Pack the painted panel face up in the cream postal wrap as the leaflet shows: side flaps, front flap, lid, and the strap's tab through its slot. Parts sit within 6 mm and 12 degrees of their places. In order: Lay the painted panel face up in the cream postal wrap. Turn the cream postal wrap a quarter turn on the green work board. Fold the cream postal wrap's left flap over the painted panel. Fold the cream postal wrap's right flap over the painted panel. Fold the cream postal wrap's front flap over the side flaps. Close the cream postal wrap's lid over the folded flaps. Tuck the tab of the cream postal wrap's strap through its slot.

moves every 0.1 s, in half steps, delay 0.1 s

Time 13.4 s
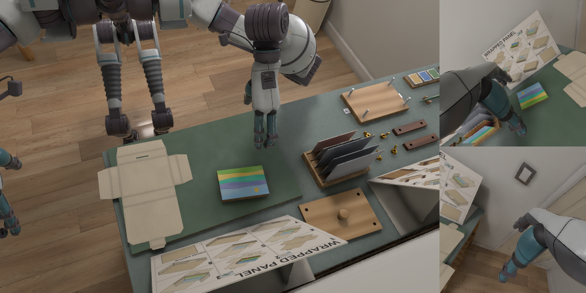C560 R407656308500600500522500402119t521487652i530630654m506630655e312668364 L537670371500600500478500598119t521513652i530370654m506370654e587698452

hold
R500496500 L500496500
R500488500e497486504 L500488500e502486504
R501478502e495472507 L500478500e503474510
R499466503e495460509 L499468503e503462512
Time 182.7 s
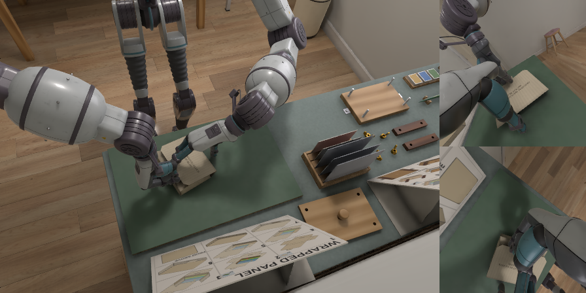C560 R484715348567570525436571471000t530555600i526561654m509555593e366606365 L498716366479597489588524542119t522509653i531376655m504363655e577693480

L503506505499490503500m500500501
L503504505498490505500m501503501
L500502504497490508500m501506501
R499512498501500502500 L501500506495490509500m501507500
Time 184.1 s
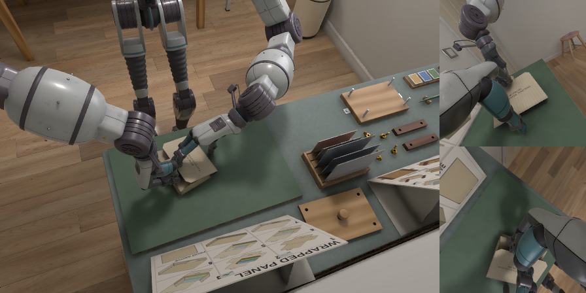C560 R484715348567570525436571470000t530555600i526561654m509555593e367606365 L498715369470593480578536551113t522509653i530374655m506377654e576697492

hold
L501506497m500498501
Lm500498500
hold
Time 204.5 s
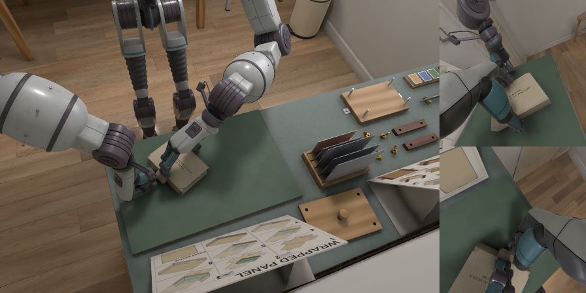C560 R467722346549577542445564446000t530555600i526560654m509555593e359606367 L487717364487598487571518568109t521507653i529377655m506378655e565701482

hold
Li501500500
R503500501500498500500 L500500500m500498500
R506500504
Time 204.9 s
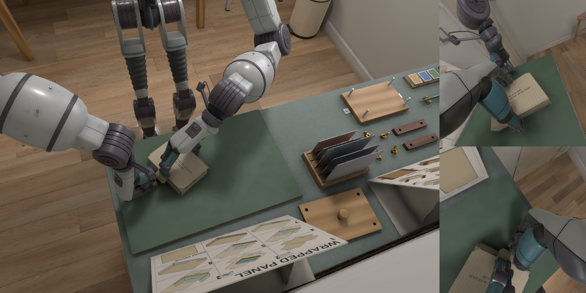C560 R467722346549577542446564446000t530555600i526560654m509555593e359606367 L487717364487598487571518568110t521507653i530377655m506377654e565701482

R507500505 L500498500
R508500507
R508500507 Li500501499
R507500505
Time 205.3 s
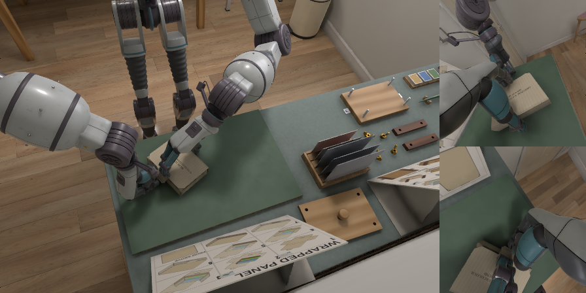C560 R468722347549577542446564446000t530555600i526560654m509555593e360606367 L487716364487598487571518568110t521507653i530377655m506377654e565701482

R505498506
R504496505503500496500 L500504500
R504496505 L497506499i500500501m499499501
R504494503503500496500i500497499 L497508499
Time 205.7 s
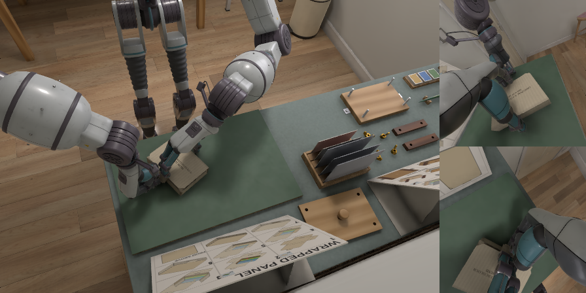C560 R469721348550576543447565446000t530555600i526563655m509555593e360607367 L487717364487598487571519568109t521507653i530377654m506377654e565701482

R504492505505498496500 L499510498
R504490503i500495499 L500512500
R502490504504500498500 L499512498
R503490505505500496500i501493498 Lm500496500
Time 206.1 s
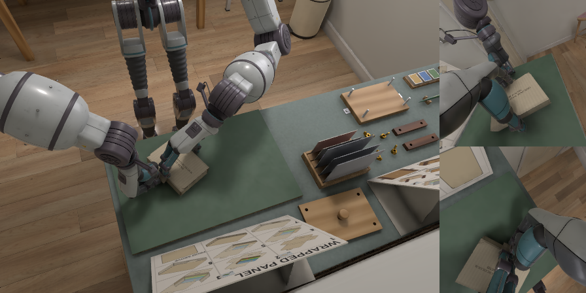C560 R470720349551574545448568448000t530555600i525566655m509555593e359606368 L487717364486598486571520568108t521507653i530378655m506379655e565701483

R504490505505500496500i501491497e496494500 L499512498
R504492505505500496500i501491497
R504494505i501491497 Lm499495500
R504496505
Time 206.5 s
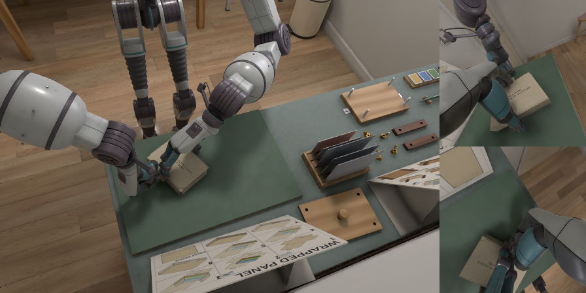C560 R470718349553571546450570450000t530555600i525562654m509555593e358606368 L487717364486598486570520568109t521507653i530378655m506378654e565702483

Ri501492497
Ri501492497
Ri501491497
Lm499494501
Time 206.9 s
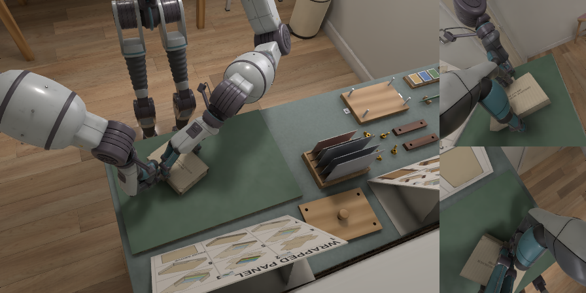C560 R470718350553571547450570450000t530555600i526561654m509555593e358606368 L487717364485598486570520568109t521507653i530377655m506378654e565702483

hold
hold
hold
Ri501492497 Li499500500m498493500
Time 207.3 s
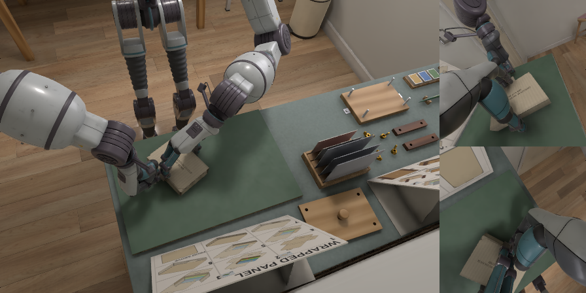C560 R470718350553571547450570450000t530554600i526560654m509555593e358606368 L487717364485598485571521568109t521507653i530377655m506378655e565702483

L497510499
R500500500 L497508499
R496500497 L497504499
R493504495i501492497 L497502499
R490506489502502499500 L498500501i501500500m499495499
R489508485503502496500 L500500500
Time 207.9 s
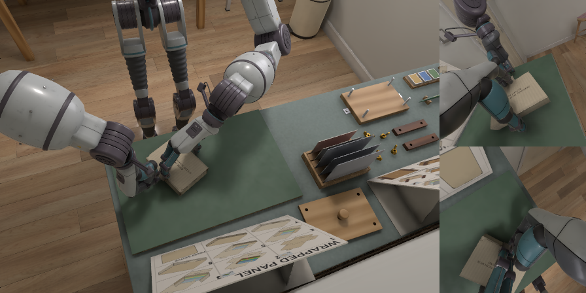C560 R469718349553571547450571450000t530554600i526558653m509555593e357607368 L487717364486598486571519568111t521507653i529377655m505374655e565702483

R491506480503500496500i501495498
R494504474503500496500 Lm500499500
R499504474503500496500i500498499 Lm500501500
R500504478503500496500i500501500 Li500501500m500502500
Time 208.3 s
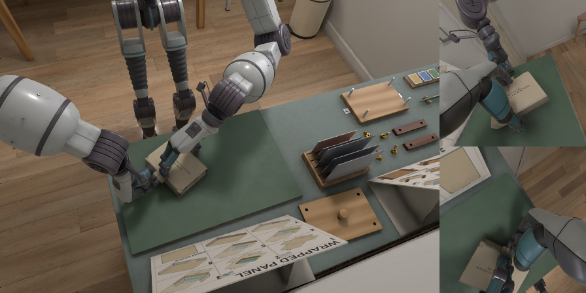C560 R468719344555568548452573452000t530553600i526557653m509555593e356608369 L487717364487598487571519568112t521507653i530377655m505373654e565701482

R502502486i500502501 Lm500503500
R501500493502500499500 Lm500503500
Ri500502501 Lm500504500
Ri500501500 Lm501504501
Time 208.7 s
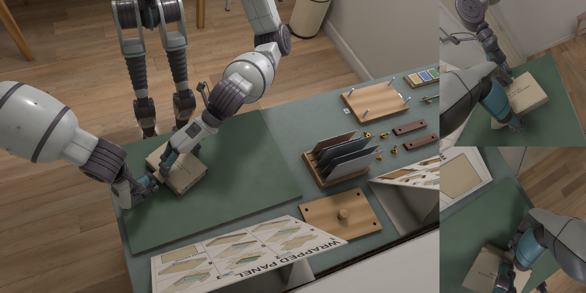C560 R468719342556567549453574453000t530554600i526559654m509555593e357609369 L487717364487598487571518568111t521507653i530378655m505374654e565701482

hold
R500500500 Lm501504501
Ri500499500 Lm501504500
R502500499i500498499
